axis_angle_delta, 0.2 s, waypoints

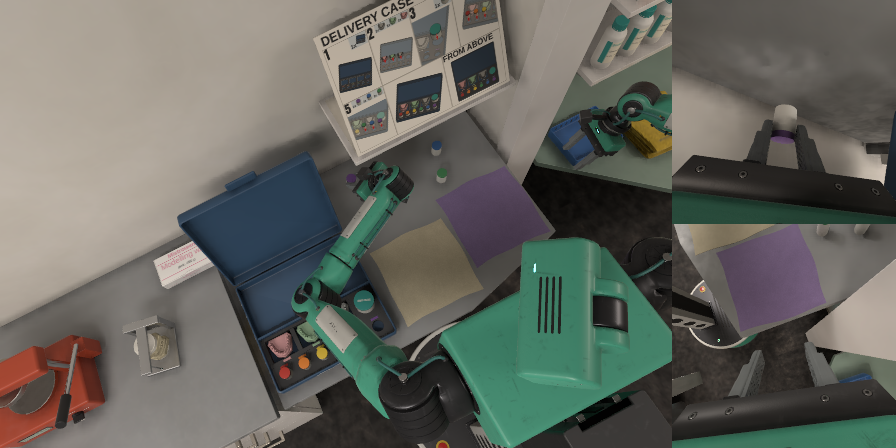R 422 -424 190, 7 42 -91, 98 -18 0, 52. L 700 95 84, 64 35 -68, -48 88 0, 29. Base. Camera 56 272 1365, 39 -5 -92, -43 -89 -14

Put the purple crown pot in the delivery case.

right position: 0.0 0.0 0.0; rotation: -0.95 -0.30 -0.03 0.1
left position: -4.0 -2.2 0.8; rotation: -0.18 0.48 -0.86 5.3; gripper: 2.4
base: 0.0 0.0 0.0
